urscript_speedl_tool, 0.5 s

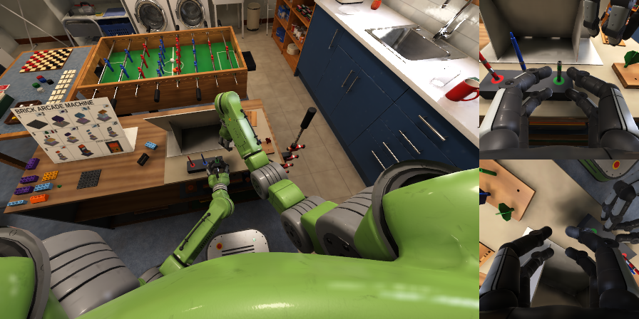R -44 654 458, -1 100 0, -66 0 -75, 18, tips 18 -17 147, 18 17 146, -18 17 147, -18 -17 147. L -111 707 371, -17 34 92, 98 0 19, 20, tips 18 18 147, 18 -18 147, -18 -18 146, -18 18 147. Base. Camera 1549, 0 87 49, 100 0 0

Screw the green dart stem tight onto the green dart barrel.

speedl(in_tool([0.084, -0.061, 0.023, -0.02, -0.01, -1.74]), a=5) # right
rq_move(219) # right
set_thumb([0.000, 0.000, 0.000]) # right
set_index([0.000, 0.000, 0.000]) # right
set_middle([0.000, 0.000, 0.000]) # right
set_ring([0.000, 0.000, 0.000]) # right
speedl(in_tool([0.000, 0.000, 0.000, 0.00, 0.00, 0.00]), a=5) # left
rq_move(215) # left
set_thumb([0.000, 0.000, 0.000]) # left
set_index([0.000, 0.000, 0.000]) # left
set_middle([0.000, 0.000, 0.000]) # left
set_ring([0.000, 0.000, 0.000]) # left
set_base([0.000, 0.000, 0.000])
